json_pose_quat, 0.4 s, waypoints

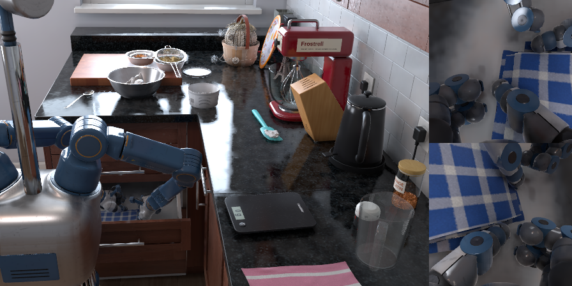R 381 -299 493, 53 44 -72, 85 -27 46, 5, tips 0 0 114, 15 27 95, -15 28 95. L 428 -225 493, 24 -72 -65, -97 -18 -16, 6, tips 0 0 114, 15 -28 96, -15 -28 95. Camera -1348 -396 1664, 89 -11 -44, -11 -99 3
{"right": {"position": [0.381, -0.299, 0.493], "rotation": [0.007, 0.706, 0.603, 0.371], "gripper": 0.005, "thumb": [0.000, 0.000, 0.114], "index": [0.015, 0.027, 0.095], "middle": [-0.015, 0.028, 0.095]}, "left": {"position": [0.428, -0.225, 0.493], "rotation": [0.208, 0.678, -0.604, 0.364], "gripper": 0.006, "thumb": [0.000, 0.000, 0.114], "index": [0.015, -0.028, 0.096], "middle": [-0.015, -0.028, 0.095]}}

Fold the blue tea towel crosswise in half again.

{"right": {"position": [0.378, -0.303, 0.492], "rotation": [0.003, 0.708, 0.605, 0.364], "gripper": 0.006, "thumb": [0.000, -0.002, 0.115], "index": [0.015, 0.028, 0.095], "middle": [-0.015, 0.029, 0.096]}, "left": {"position": [0.428, -0.224, 0.491], "rotation": [0.202, 0.677, -0.607, 0.363], "gripper": 0.008, "thumb": [0.000, 0.002, 0.115], "index": [0.015, -0.028, 0.095], "middle": [-0.015, -0.027, 0.095]}}
